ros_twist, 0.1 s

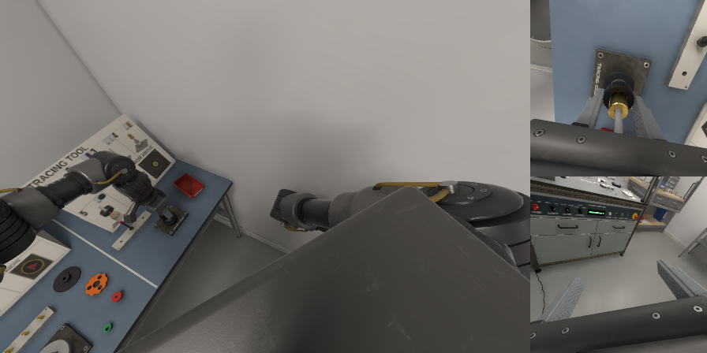R -136 -356 78, -93 4 -36, -16 84 51, 110. L 570 185 77, 0 0 -100, 81 59 0, 43. Camera 115 -34 733, 52 -27 -81, -46 -89 0

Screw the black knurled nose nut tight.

right_twist: {linear: {x: 0.000, y: 0.000, z: 0.000}, angular: {x: 0.00, y: 0.00, z: 0.00}}
right_gripper: {position: 0.110}
left_twist: {linear: {x: 0.000, y: 0.000, z: 0.000}, angular: {x: -0.01, y: 0.01, z: -1.98}}
left_gripper: {position: 0.030}
